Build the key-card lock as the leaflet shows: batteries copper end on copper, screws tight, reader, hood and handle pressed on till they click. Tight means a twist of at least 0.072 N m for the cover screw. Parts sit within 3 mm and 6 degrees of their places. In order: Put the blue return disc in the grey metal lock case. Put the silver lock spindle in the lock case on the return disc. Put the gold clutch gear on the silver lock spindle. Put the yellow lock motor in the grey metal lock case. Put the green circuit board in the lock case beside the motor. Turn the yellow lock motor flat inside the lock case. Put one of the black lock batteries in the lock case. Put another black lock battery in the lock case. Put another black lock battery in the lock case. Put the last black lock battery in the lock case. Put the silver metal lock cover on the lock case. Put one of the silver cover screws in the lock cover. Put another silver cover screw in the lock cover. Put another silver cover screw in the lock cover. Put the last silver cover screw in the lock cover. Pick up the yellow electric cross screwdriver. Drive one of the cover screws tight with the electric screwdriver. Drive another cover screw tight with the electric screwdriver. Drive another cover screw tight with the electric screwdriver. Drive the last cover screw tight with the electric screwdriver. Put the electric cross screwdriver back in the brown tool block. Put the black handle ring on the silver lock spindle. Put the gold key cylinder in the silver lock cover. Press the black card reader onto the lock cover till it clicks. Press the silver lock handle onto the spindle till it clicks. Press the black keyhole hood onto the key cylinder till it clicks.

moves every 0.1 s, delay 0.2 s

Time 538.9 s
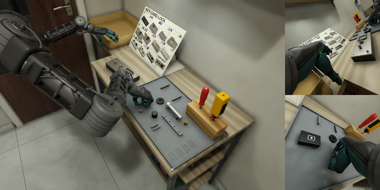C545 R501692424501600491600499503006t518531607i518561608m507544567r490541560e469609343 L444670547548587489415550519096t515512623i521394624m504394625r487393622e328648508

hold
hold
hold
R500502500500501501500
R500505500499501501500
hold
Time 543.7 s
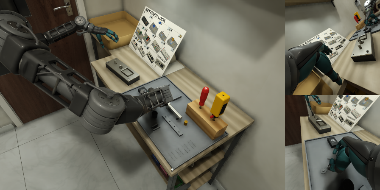C545 R503688425457590505516502599009t517530606i518565608m506543574r490540567e472601340 L444670547548587489415550519096t515512623i521394624m504394625r487393622e328648508

R500506500
R500503500
hold
hold
hold
hold
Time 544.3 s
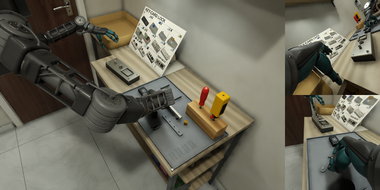C545 R503690425456590505513501599009t517530606i518565608m506543574r490540567e472603342 L444670547548587489415550519096t515512623i521394624m504394625r487393622e328648508

hold
R500504501501496500500
R499507502501492499500
R499508503501494499500
R500506502
R500504499
hold
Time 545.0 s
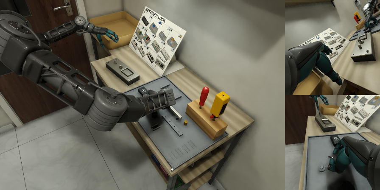C545 R503693426457590503506499600009t517530606i518565608m506543574r490540567e472605345 L444670547548587489415550519096t515512623i521394624m504394625r487393622e328648508

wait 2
Rt500499500
hold
Rt500504501i500495501
R500501500
hold
Rt500502500i501494500
Ri501494499
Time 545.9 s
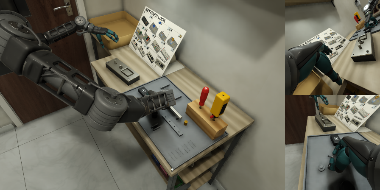C545 R503693426457590503506499600004t518533607i518562609m506543574r490540567e472605345 L444670547548587489415550519096t515512623i521394624m504394625r487393622e328648508

R499500499t500502499i501494499
R499497499t500502500i501495500
R499493500t500503500i501495500
R500490500t500500499i500499499m500500499r500500499
R501489500t500502497i500498497m500500497r500500497
